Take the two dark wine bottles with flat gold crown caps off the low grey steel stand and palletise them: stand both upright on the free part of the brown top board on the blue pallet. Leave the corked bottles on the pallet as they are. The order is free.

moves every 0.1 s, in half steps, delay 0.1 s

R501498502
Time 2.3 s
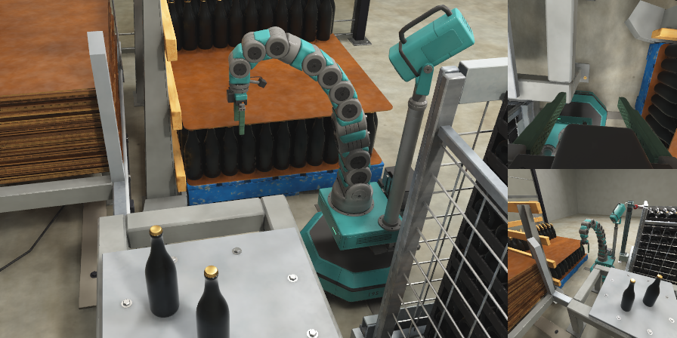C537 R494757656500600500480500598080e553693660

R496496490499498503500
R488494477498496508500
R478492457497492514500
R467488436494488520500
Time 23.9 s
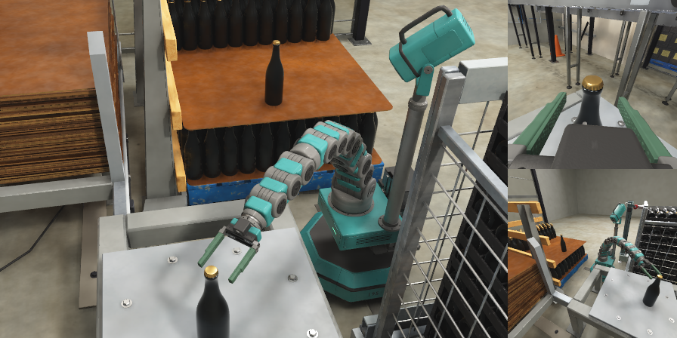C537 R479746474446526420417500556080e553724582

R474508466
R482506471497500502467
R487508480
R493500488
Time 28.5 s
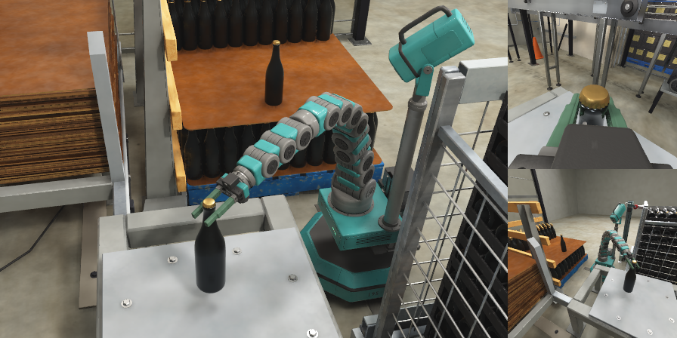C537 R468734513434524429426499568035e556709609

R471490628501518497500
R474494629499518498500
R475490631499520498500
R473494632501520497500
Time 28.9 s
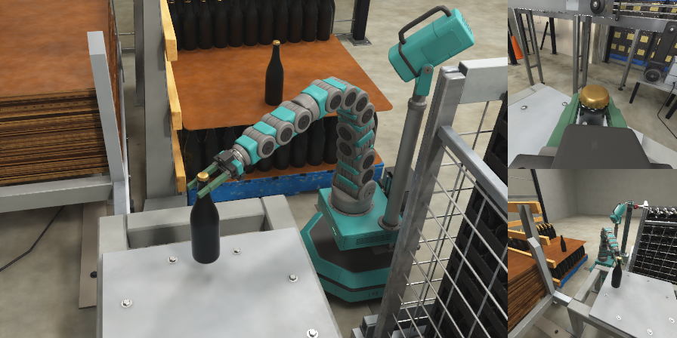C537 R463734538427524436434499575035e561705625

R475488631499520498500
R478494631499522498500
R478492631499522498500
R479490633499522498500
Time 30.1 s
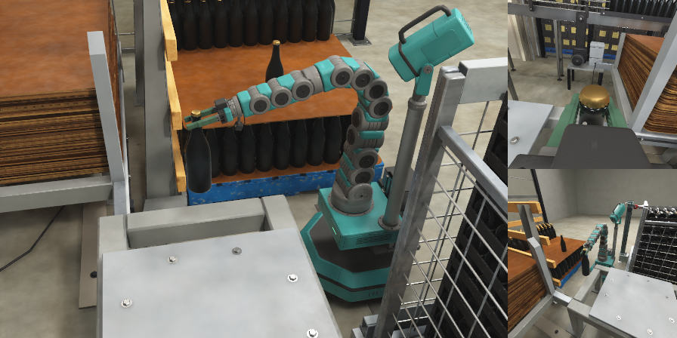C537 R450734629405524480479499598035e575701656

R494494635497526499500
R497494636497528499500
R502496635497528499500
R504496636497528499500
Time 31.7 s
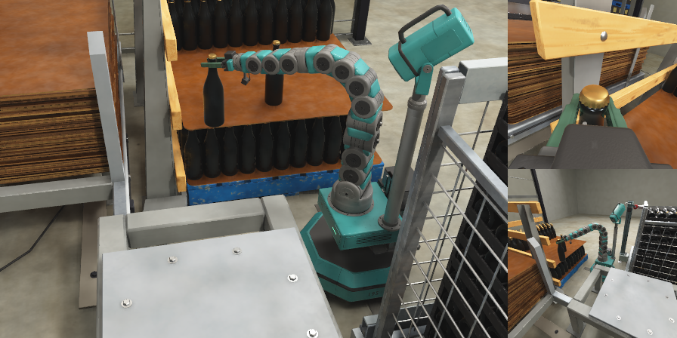C537 R460738746416525549550499587035e570703683

R544498624498524501500
R548500623498524501500
R550502622498522501500
R550500622498520501500
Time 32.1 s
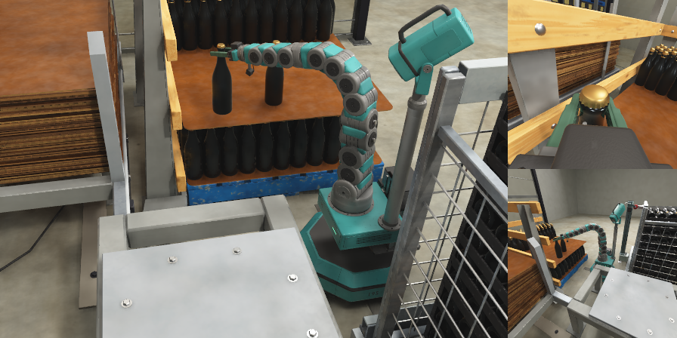C537 R469739774426525562564499577035e567704693

R550502619498520501500
R550508615498520501500
R546512605498518501500
R539516593498514501500
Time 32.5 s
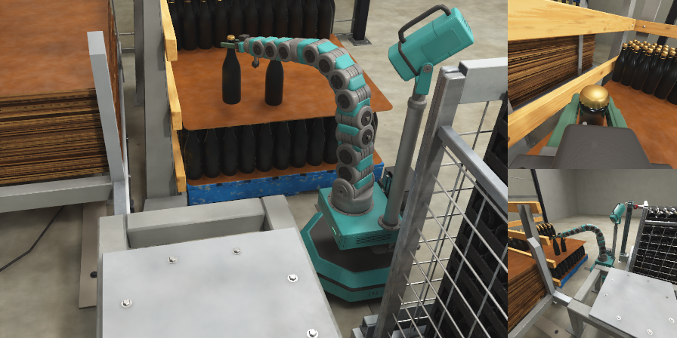C537 R480741801435525572574499567035e565708706

R534526573498512501500
R528536553498510501500
R517542532
R509538515
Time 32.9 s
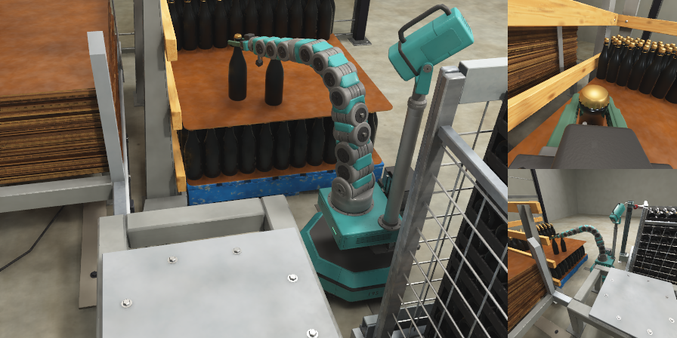C537 R487748818442524577580499560035e563713716

R505528504
R504516500
R503508498
R502504499
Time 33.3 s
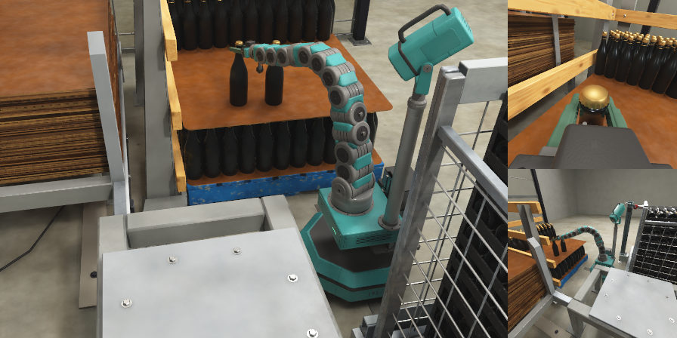C537 R487756820442524578580500560035e563716720

hold
hold
hold
R502494499500500500500
hold
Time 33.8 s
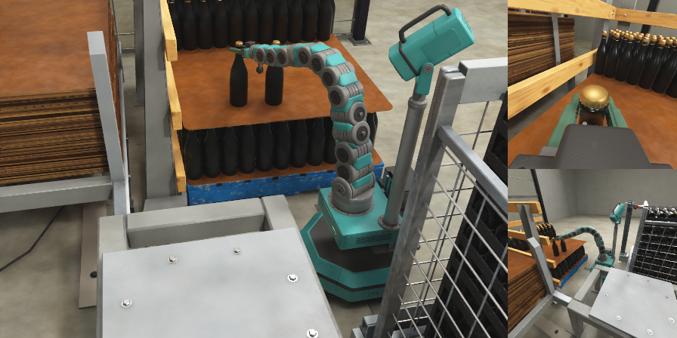C537 R487757820442525578580500560035e562717720

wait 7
R502498499500500500521
hold
hold
hold
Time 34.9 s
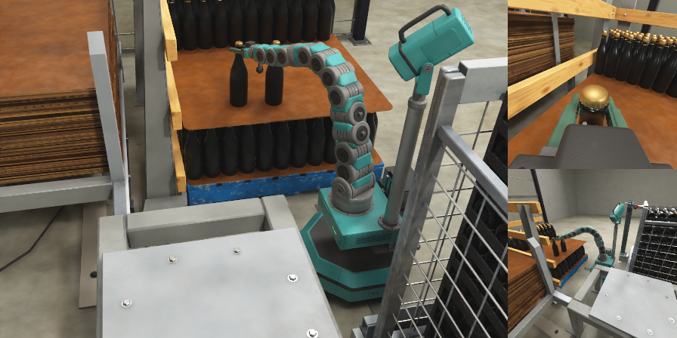C537 R487757820442525578580500560035e562717720

hold
hold
R505498492500500500524
R511498484
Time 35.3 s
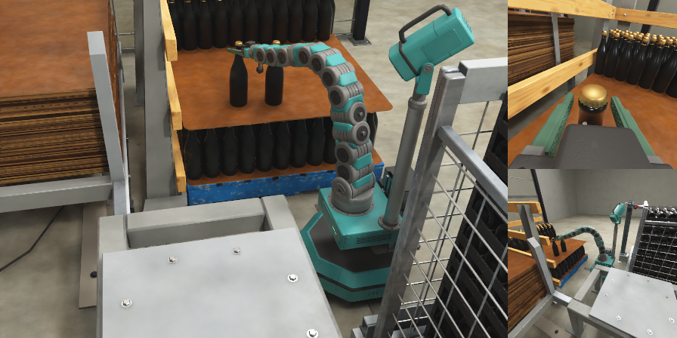C537 R487757820442525578580500560056e562717720

R520496471
R530492460
R538482448
R547472436
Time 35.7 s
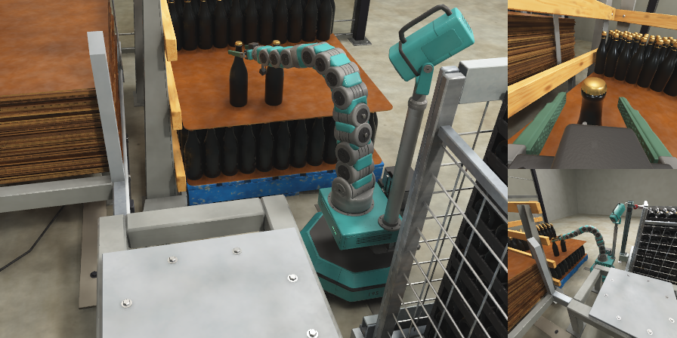C537 R491756815442524578580500560080e566714715

R549472432
R548466437
R541470444
R533472454
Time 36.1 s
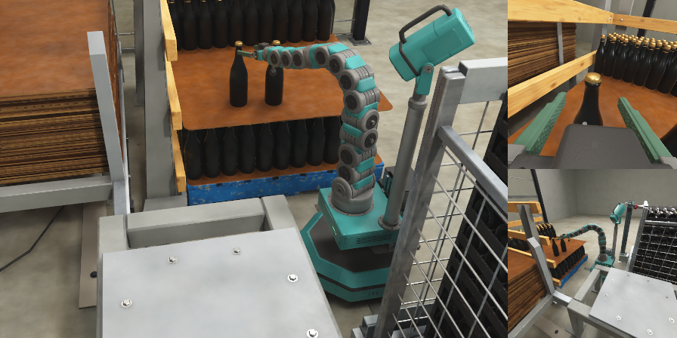C537 R502749800442524578580500560080e577708701

R523480465
R516484476
R509490488
hold
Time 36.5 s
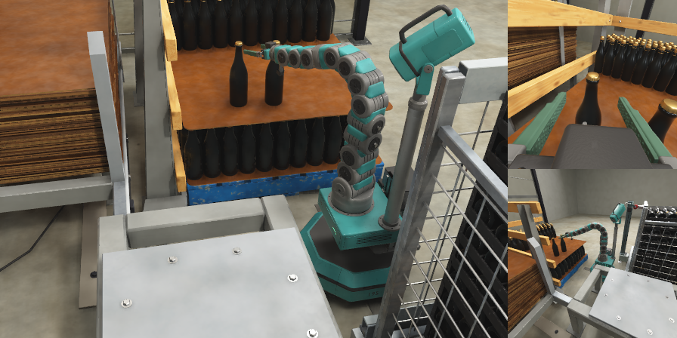C537 R508745792442524578580500560080e583704692

hold
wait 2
R499500498
R498502497
hold
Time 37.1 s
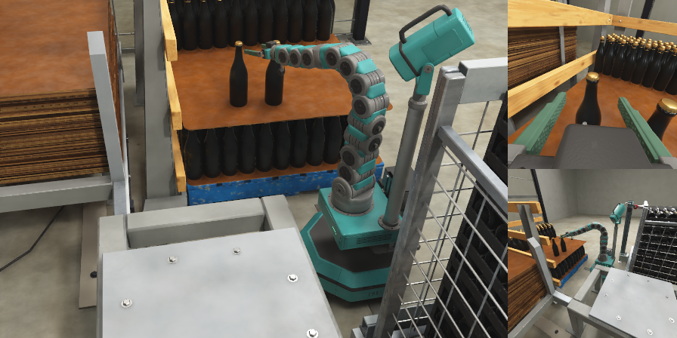C537 R508744792442525578580500560080e583704692

hold
hold
hold
hold
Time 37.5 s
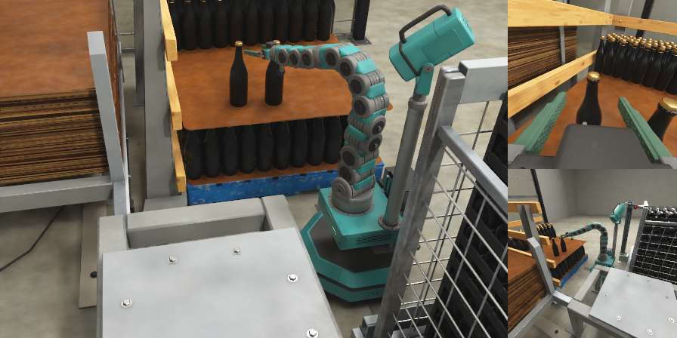C537 R508745791442525578580500560080e583704692

hold
hold
hold
hold
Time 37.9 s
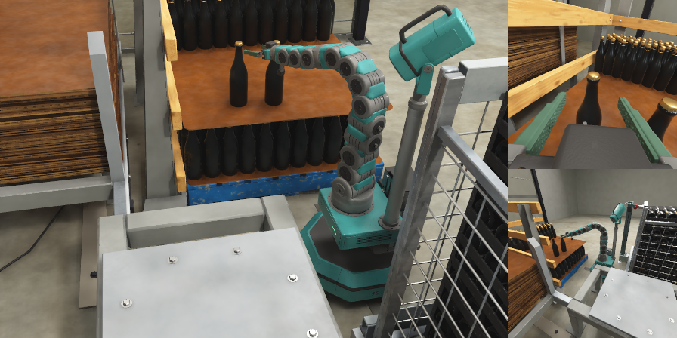C537 R508745791442525578580500560080e583704692

done
